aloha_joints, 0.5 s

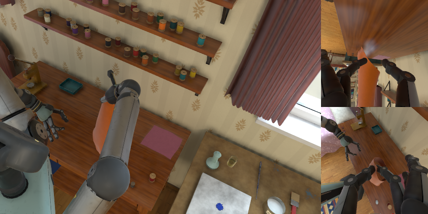R joints 141 -14 -114 73 2 48 -144, 388 359 1224, -18 64 -75, 94 33 5, 0, tips 0 -6 145, 23 78 145, 0 6 149, -23 78 145. L joints 27 140 -113 128 30 34 -29, 187 506 920, 68 -31 -67, 43 90 1, 34, tips 0 27 145, 23 -103 129, 0 -25 147, -23 -102 129. Torso joints 678. Camera 225 -409 2016, 33 61 -72, 93 -33 15
[0.477, 2.438, -1.973, 2.243, 0.520, 0.601, -0.512, 0.27, 0.000, 0.027, 0.145, 0.023, -0.103, 0.129, 0.000, -0.025, 0.147, -0.023, -0.102, 0.129, 2.458, -0.248, -1.993, 1.273, 0.029, 0.838, -2.512, 0.00, 0.000, -0.006, 0.145, 0.023, 0.078, 0.145, 0.000, 0.006, 0.149, -0.023, 0.078, 0.145, 0.678]

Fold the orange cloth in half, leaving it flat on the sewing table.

[0.477, 2.438, -1.973, 2.243, 0.520, 0.601, -0.512, 0.27, 0.000, 0.026, 0.145, 0.023, -0.103, 0.129, 0.000, -0.026, 0.147, -0.023, -0.102, 0.130, 2.458, -0.248, -1.993, 1.273, 0.029, 0.837, -2.513, 0.00, 0.000, 0.006, 0.140, 0.023, 0.078, 0.145, 0.000, -0.016, 0.138, -0.023, 0.078, 0.145, 0.678]
